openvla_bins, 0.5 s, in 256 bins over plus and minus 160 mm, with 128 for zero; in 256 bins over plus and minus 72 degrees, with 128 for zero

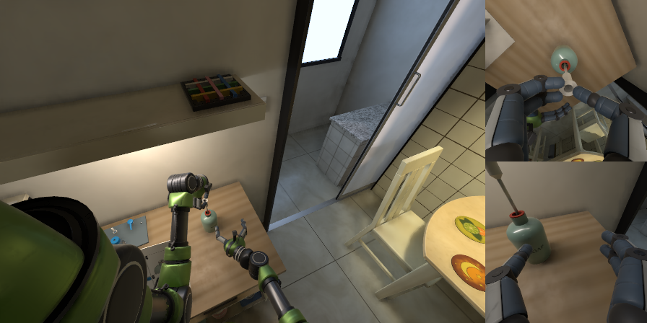R -58 302 920, -22 -43 87, 97 -16 16, 105, tips 0 -62 146, 12 61 147, -12 61 147. L -168 176 871, 4 67 74, 37 -70 61, 12, tips 0 18 129, 12 -11 131, -12 -11 131. Base. Camera 970, 0 -71 -71

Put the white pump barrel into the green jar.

128 128 128 128 128 128 214 128 128 128 128 128 128 128 128 128 128 155 155 128 128 128 0 128 128 128 128 128 128 128 128 128 128 128 128
